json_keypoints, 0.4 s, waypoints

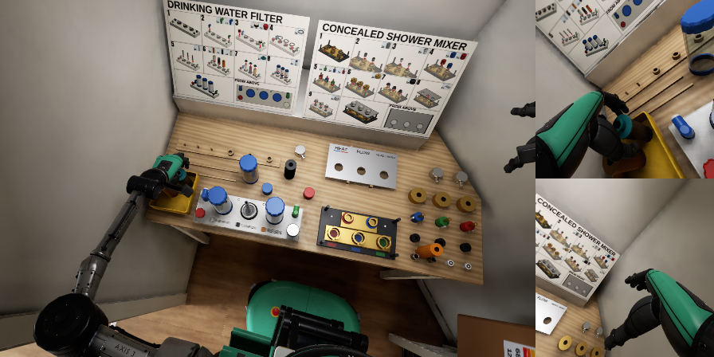R 585 -208 465, 21 0 -98, 98 0 21, 96, tips 15 -12 123, 21 106 124, 4 106 125, -13 107 122, -28 104 102. L 444 552 93, -1 2 -100, -100 -7 0, 56, tips 15 -11 124, 24 -82 125, 7 -82 125, -10 -40 63, -21 -39 58. Base. Camera 204 191 1023, 30 9 -95, 25 -97 -1
{"right": {"points": [560.5, -207.4, 582.9, 528.4, -207.9, 453.5, 641.9, -207.8, 477.4], "thumb": [15.0, -12.0, 123.1], "index": [21.1, 105.7, 124.2], "middle": [4.0, 106.2, 125.3], "ring": [-12.5, 106.7, 121.6], "little": [-28.1, 104.4, 102.2]}, "left": {"points": [444.4, 548.9, 213.3, 405.7, 549.2, 93.5, 481.6, 554.2, 93.1], "thumb": [14.8, -11.1, 124.4], "index": [23.5, -82.2, 125.2], "middle": [6.7, -82.2, 125.0], "ring": [-9.8, -39.9, 63.1], "little": [-21.3, -39.3, 58.0]}, "base": [0.0, 0.0, 0.000]}

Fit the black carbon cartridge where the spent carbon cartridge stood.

{"left": {"points": [445.8, 545.3, 263.0, 406.8, 545.6, 143.2, 483.3, 550.6, 142.9], "thumb": [15.0, -10.4, 124.4], "index": [23.5, -82.5, 125.2], "middle": [6.6, -82.3, 124.9], "ring": [-9.8, -39.9, 66.2], "little": [-20.7, -38.9, 59.7]}, "base": [0.1, 0.0, 0.000]}
